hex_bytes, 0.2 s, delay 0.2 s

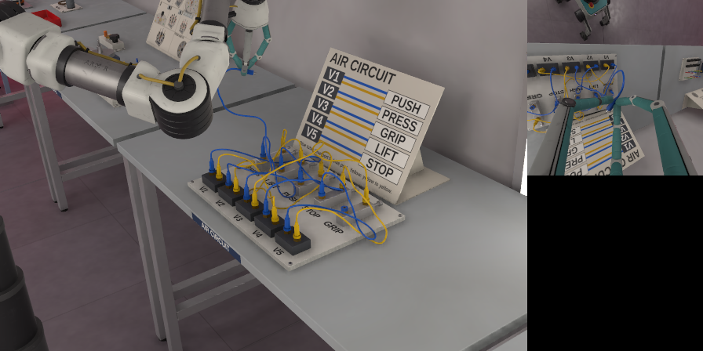R -85 559 1544, -17 91 39, 6 -38 92, 4, tips 0 -10 198, 4 6 197, -4 7 197. Base. Camera 902, -3 48 88, 100 7 0

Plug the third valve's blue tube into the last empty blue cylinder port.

6807467D678E85D9AEE8C80079E83D87B84B85778284C859800800800
